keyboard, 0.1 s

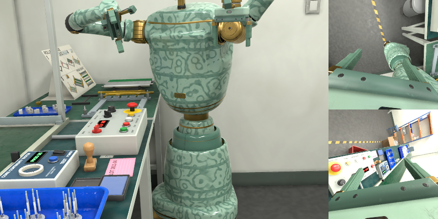R -170 57 1284, 21 45 -87, -9 -88 -47, 110. L 234 99 1269, 0 100 0, -85 0 53, 110. Base. Camera 1165, -1 25 97, 100 4 0

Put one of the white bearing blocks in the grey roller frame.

R> a10 f23 w18 i7 e4 l3
